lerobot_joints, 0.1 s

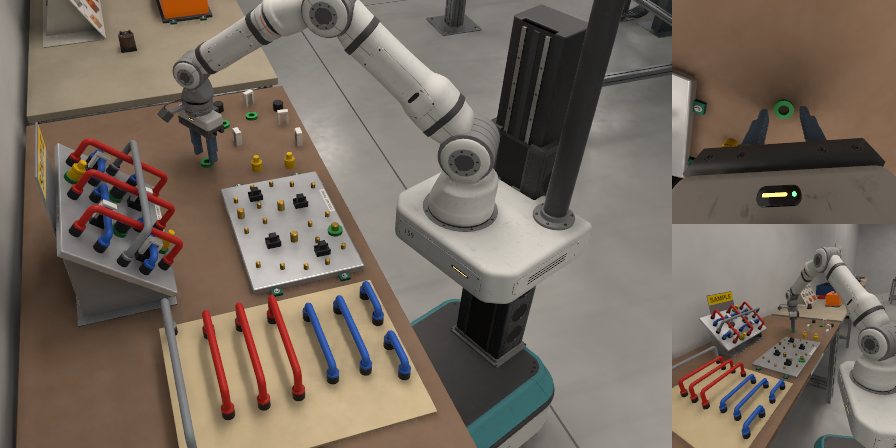R joints 56 43 83 0 55 -65, 410 -514 26, -1 0 -100, 17 -99 0, 44. Torso joints 453. Base. Camera 1025 783 978, -47 -60 -64, -79 62 0
{"j1.pos": 55.7, "j2.pos": 42.9, "j3.pos": 82.8, "j4.pos": -0.3, "j5.pos": 54.5, "j6.pos": -65.3, "grip.pos": 40, "t1.pos": 452.8, "forward.pos": 0.0, "left.pos": 0.0, "turn_left.pos": 0.0}

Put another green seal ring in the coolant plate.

{"j1.pos": 55.7, "j2.pos": 43.3, "j3.pos": 83.2, "j4.pos": -0.3, "j5.pos": 53.7, "j6.pos": -65.3, "grip.pos": 40, "t1.pos": 452.8, "forward.pos": -0.1, "left.pos": 0.0, "turn_left.pos": 0.0}
